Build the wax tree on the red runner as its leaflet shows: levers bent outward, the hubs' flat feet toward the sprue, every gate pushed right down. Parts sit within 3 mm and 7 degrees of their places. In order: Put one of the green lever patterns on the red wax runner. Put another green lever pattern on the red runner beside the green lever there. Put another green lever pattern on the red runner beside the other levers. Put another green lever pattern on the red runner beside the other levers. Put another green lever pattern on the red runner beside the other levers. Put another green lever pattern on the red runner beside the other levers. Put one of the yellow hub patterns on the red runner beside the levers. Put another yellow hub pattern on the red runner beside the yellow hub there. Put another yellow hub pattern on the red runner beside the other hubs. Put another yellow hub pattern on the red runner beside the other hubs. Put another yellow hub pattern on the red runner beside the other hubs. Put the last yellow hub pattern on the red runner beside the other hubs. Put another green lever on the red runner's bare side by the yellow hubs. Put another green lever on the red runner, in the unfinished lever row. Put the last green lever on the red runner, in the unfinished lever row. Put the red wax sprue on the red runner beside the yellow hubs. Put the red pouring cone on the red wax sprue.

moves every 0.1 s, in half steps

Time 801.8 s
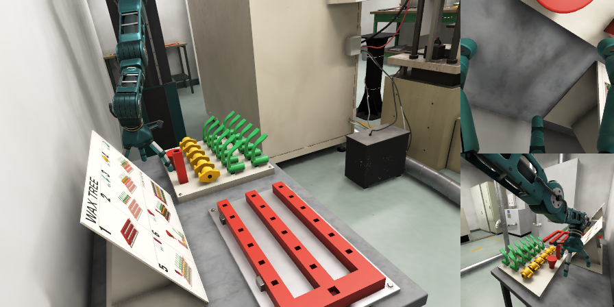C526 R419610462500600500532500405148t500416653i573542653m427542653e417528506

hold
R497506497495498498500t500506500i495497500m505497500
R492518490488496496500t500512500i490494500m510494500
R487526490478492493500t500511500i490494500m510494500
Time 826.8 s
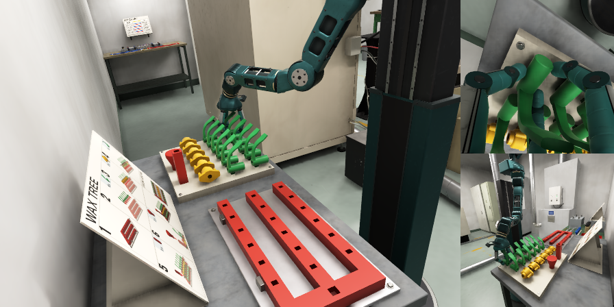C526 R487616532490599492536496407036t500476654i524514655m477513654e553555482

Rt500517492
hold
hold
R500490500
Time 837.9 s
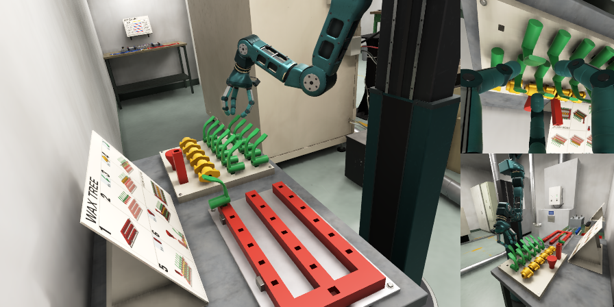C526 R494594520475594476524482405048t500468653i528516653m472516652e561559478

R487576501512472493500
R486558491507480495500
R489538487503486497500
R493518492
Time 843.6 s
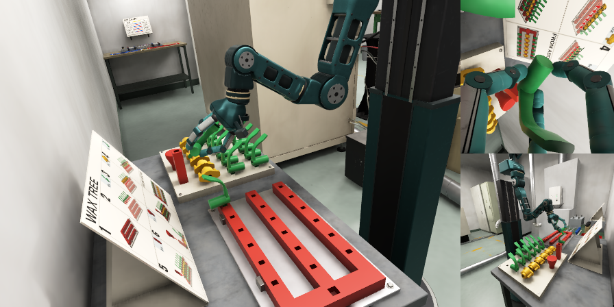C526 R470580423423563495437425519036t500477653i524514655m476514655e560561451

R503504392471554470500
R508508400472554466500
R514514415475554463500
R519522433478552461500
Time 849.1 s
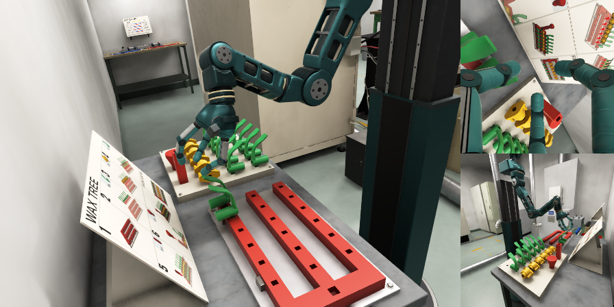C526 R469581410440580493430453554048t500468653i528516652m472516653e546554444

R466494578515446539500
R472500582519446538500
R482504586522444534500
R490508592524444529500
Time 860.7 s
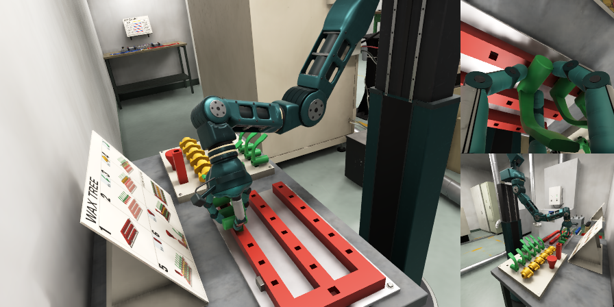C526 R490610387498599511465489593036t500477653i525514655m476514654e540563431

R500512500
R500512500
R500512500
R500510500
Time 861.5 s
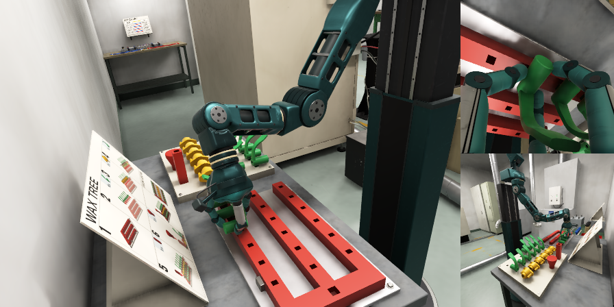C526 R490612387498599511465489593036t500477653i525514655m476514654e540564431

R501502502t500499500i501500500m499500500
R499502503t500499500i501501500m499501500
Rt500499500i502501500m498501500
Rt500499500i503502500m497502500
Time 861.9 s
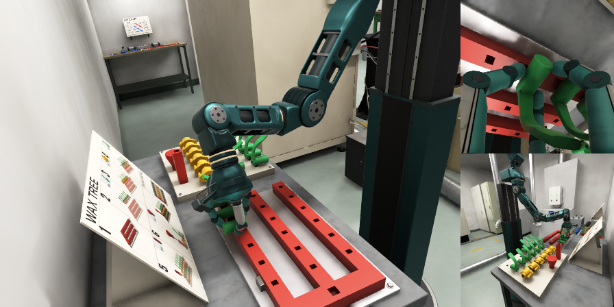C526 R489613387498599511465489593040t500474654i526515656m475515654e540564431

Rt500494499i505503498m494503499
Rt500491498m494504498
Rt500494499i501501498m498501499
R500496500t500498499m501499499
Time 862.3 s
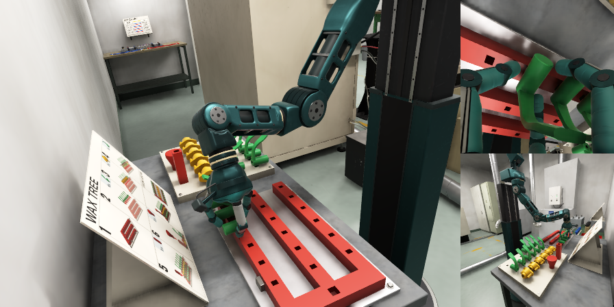C526 R489613387498599511465489593052t500467652i530517654m469518653e540564432

R498482501501498504500t500501500i498499499
R495468498501494508500
R490452491502488516500
R486444486505482524500
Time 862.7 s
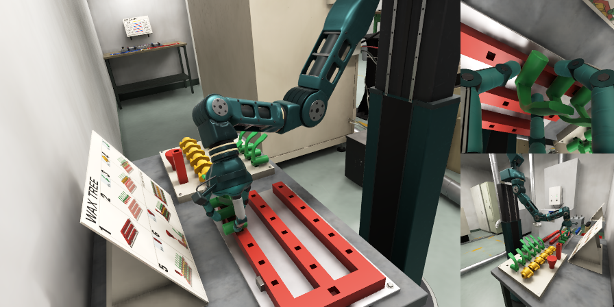C526 R488607387492599511462486592049t500468652i528516653m471516653e540563431

R483442483507478529500
R482446486507478529500
R483452489507478529500
R483456494507478529500
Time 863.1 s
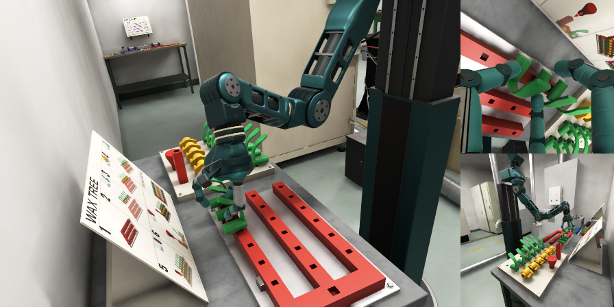C526 R484595384469594513453473584049t500468652i528516653m472516653e542563427

R482456498508474531500
R480454504509470535500
R478458509511466539500
R476462520513462540500
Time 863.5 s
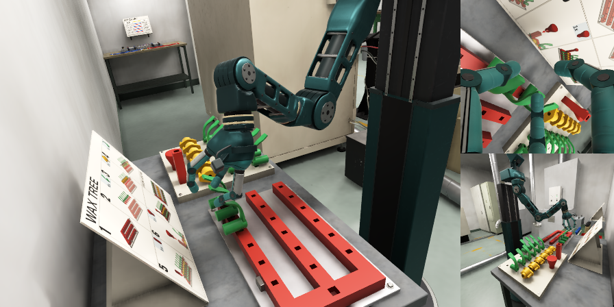C526 R480587384448585510446458573049t500468652i528516653m472516653e545565427

R474466534518456542500
R474474549521452543500
R476482561525450542500
R478488571528450539500
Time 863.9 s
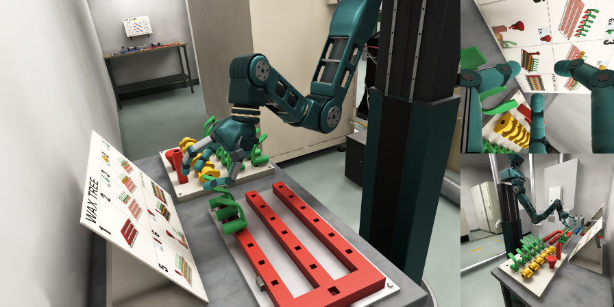C526 R474580391424565498442434548049t500468652i528516653m472516653e551571434

R483492577531450535500
R488496584534448532500
R493500588539448528500
R498504593541450523500
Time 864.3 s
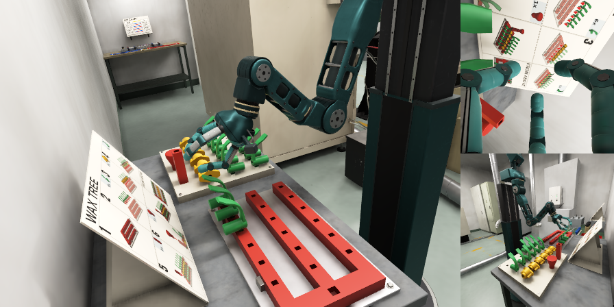C526 R470578410414546478452413505049t500468652i528516653m472516653e558576446

R503508595541450518500
R508510598544450515500
R512512598546452512500
R517514599548454507500
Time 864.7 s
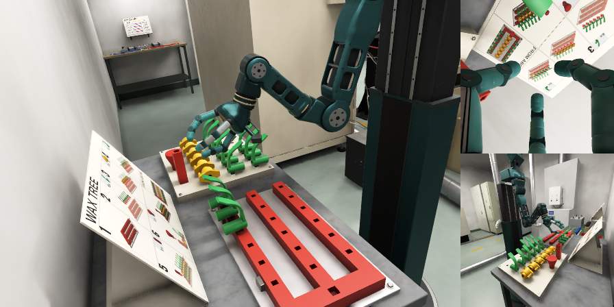C526 R472580429419546462467413463049t500468652i528516653m472516653e564579455

R523516598548454503500
R528514599549454500500
R531512597549456498500
R534512598550456496500
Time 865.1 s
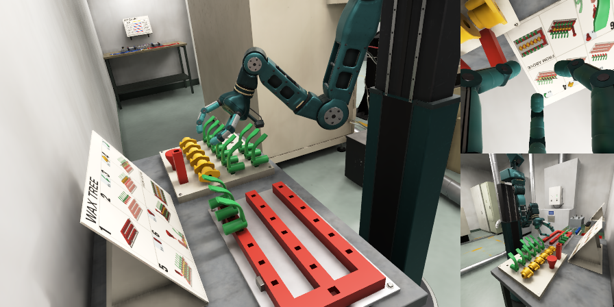C526 R478583450433559456486431429049t500468652i528516653m472516653e565579460

R538512597552456491500
R541510596553458486500
R544508592550458480500
R547508589549458477500
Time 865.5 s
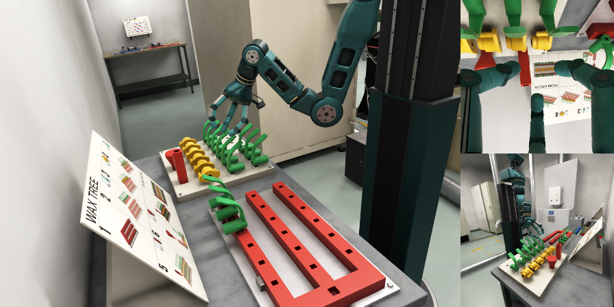C526 R487586470452579463507461408049t500468652i528516653m472516653e563579464

R550508584549460472500
R549508577548462469500
R545508566542468469500
R536508555534474472500
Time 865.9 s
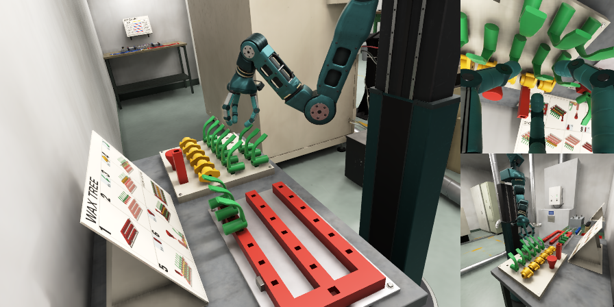C526 R498588487478596482527488405049t500468652i528516653m472516653e560577467

R527508537524482478500
R517506521514488486500
R507502508506494493500
hold
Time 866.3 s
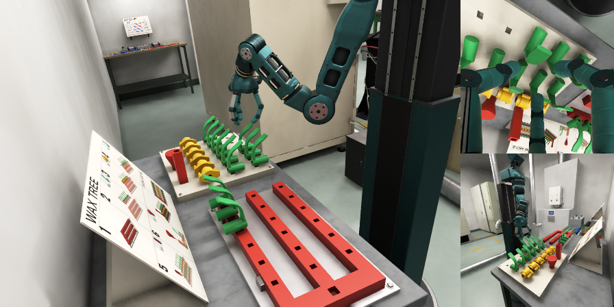C526 R502589493490599491536495407049t500468652i528516653m472516653e559577467

hold
hold
hold
R497518499502500499500
R496538500
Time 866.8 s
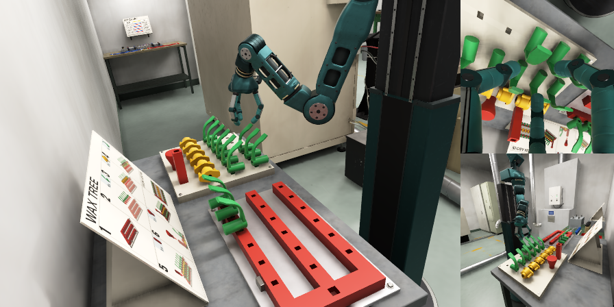C526 R502590493491599492536496407049t500468652i528516653m472516653e560577467

R496564500503500501500
R494580502501498504500
R501588502
R506582500
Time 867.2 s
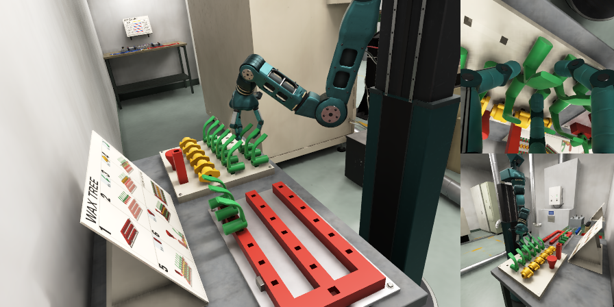C526 R501606493490599493537497407049t500468652i528516653m472516653e568580464

R506566500500502500500
R503544501
R499522503
hold
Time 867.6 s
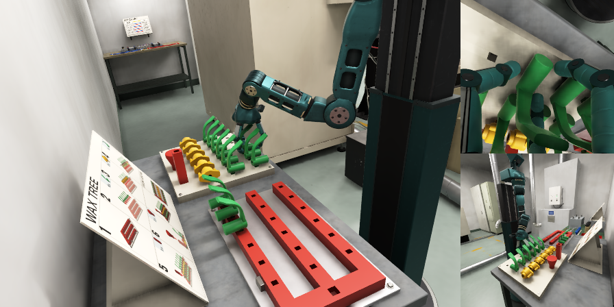C526 R502616493490599493536496407049t500468652i528516653m472516653e573581463

R500500500
hold
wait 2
Rt500506501i496498501m504498501
hold
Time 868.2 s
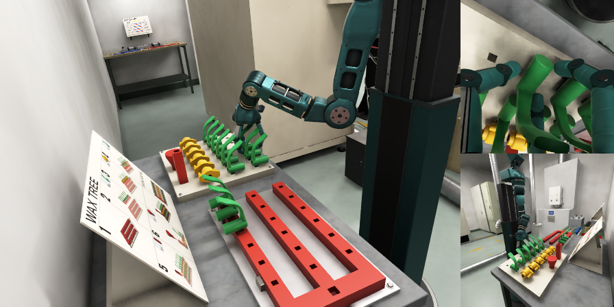C526 R502616493490599493536497407047t500469653i528516653m472516653e573581463

Rt500507501i495497501m504497501
Rt500508499i494497500m506497500
Rt500509498i494496499m506496499
Rt500511498i493496499m507496499
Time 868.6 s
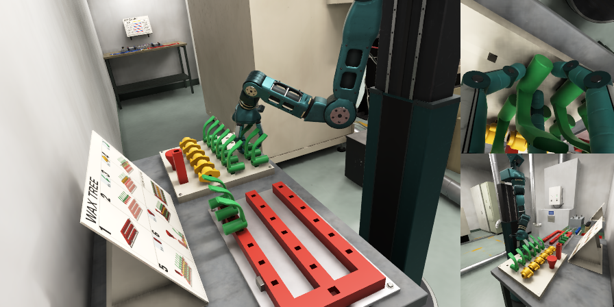C526 R502616493490599493536497407037t500475654i524514654m476514654e573581463

Rt500512497i493496498m507496498
Rt500513496
Rt500516494m506496498
Rt500517493i494496498
Rt500517492m506496498
hold
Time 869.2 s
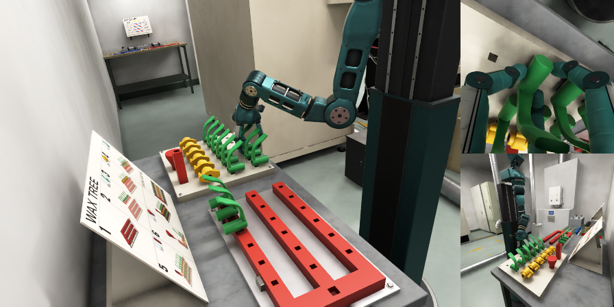C526 R502616493490599493536497407035t500477654i524514655m477514654e573581463

R500500500
R500490500
R500478500
R500466500
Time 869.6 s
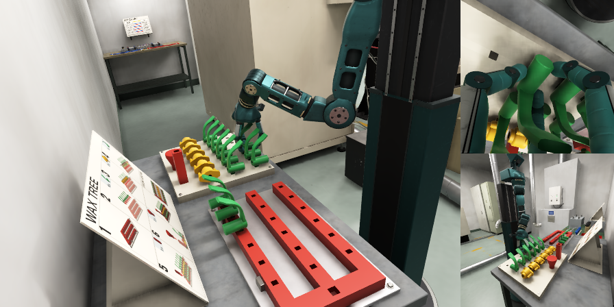C526 R502615493490599493536497407036t500477654i524514655m476514654e572581463

R501460502498500501500
R500446504492506507500
R500434506486514514500
R500424504481522522500
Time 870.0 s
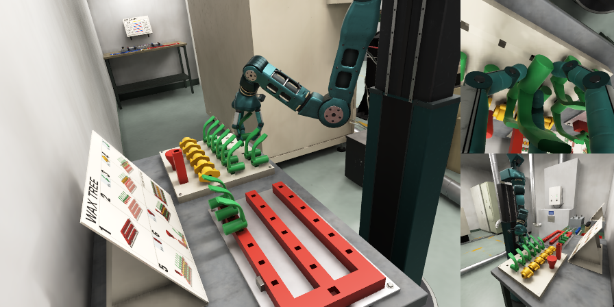C526 R502603494485598489532494405036t500477654i524514655m476514654e569580465

R500424496474526527500
R498430479468530529500
R496440461465534531500
R489454440461538532500
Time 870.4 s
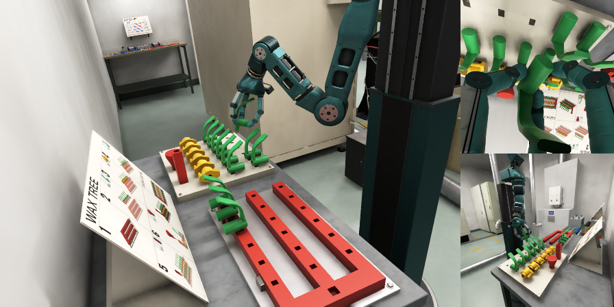C526 R501588489461588475514479403035t500477654i524514655m476514654e569580467

R486464424456542530500
R478476410453542527500
R473484403451542523500
R470490396452540519500
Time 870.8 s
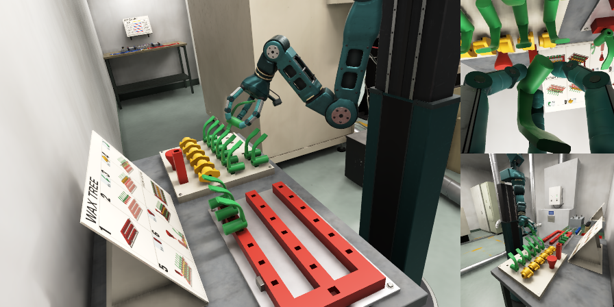C526 R496582472436568466493450414035t500477654i524514655m476514654e576581462

R471494393450540515500
R471496391450540511500
R471498391451538506500
R472498389451538502500
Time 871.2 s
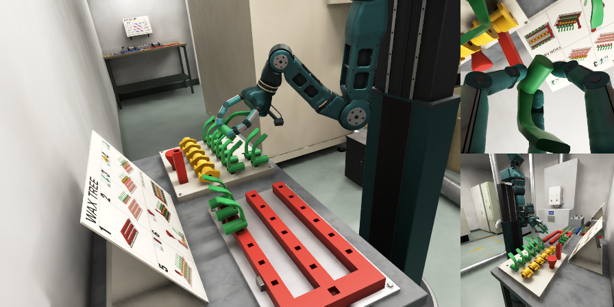C526 R489581449420550466477423440035t500477654i524514655m476514654e581582459

R473498386451538500500
R474498383452540497500
R476498383452540493500
R480498383454540488500
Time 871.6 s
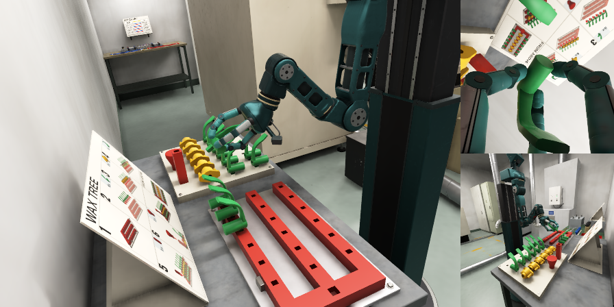C526 R484580426412542475463410478035t500477654i524514655m476514654e576581455

R482498382456540485500
R487496383456542481500
R491496383457544478500
R495496388459546473500
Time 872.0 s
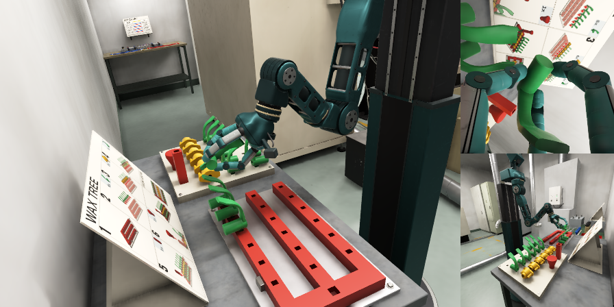C526 R481580406412546487453413514035t500477654i524514655m477514654e565578444

R499498393461546466500
R504500404465546460500
R507506414470546456500
R513514428473544453500
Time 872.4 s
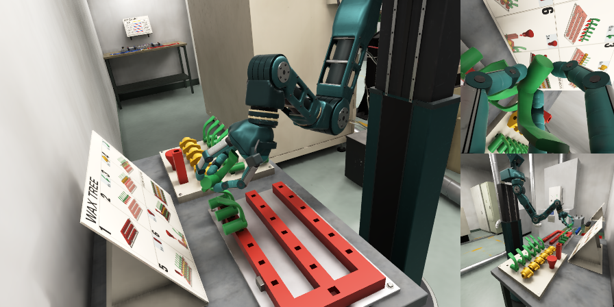C526 R482581383427568503445438555035t500477654i524514655m477514654e553569428

R516522442476544449500
R521534460478542449500
R522546474482540447500
R525560488483540444500
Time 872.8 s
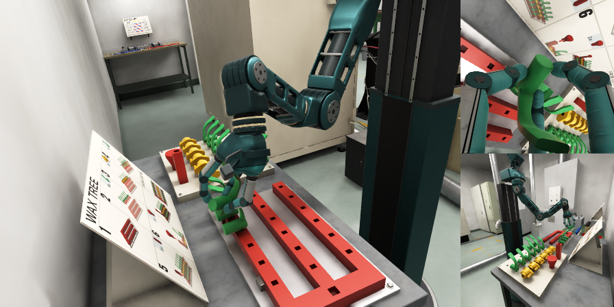C526 R487588374458590509448468579035t500477654i524514655m477514654e545562422

R526566496484538442500
R525568503486534447500
R521564509488528458500
R514554509492520473500
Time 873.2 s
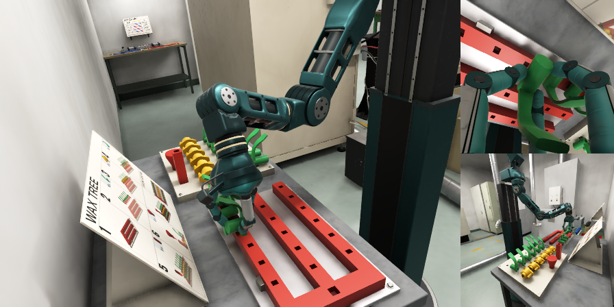C526 R493602373496600506462493592035t500477653i524514655m477514654e540560425

R508540505497510486500
R503520501498502494500
R501508502
hold
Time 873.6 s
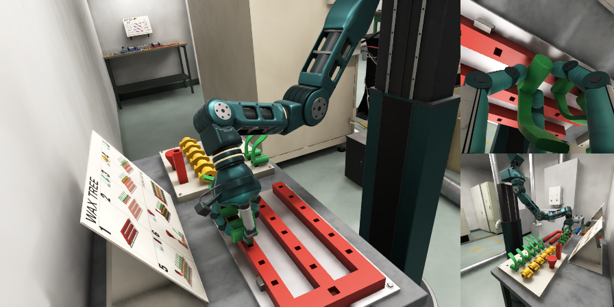C526 R495607374503600504466497594035t500477653i524514655m477514654e540561426

hold
hold
R500502500502502499500
R499504498504502499500
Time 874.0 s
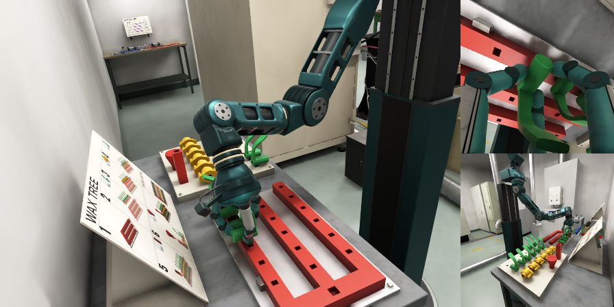C526 R495608374503600505466497594035t500477653i524514655m477514654e540561426

R499506498
R499508498
R500512500
R501512502
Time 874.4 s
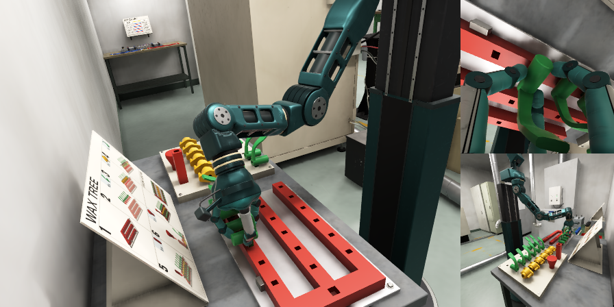C526 R495610374503600506467496594035t500477653i524514655m477514654e540561426

R501512502
R500512500
R500512500
R500510500
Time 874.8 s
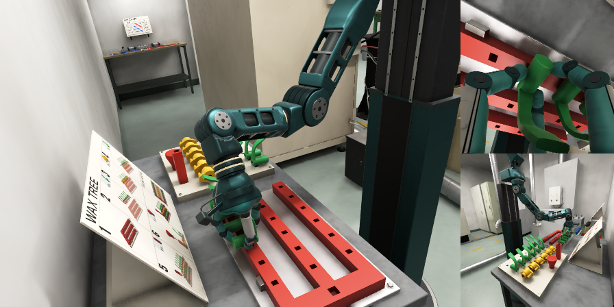C526 R495612374503600506467496594035t500477653i524514655m477514654e540561426

hold
hold
Rt500510496i496498499m504498499
Rt500502500i499500500m501500500
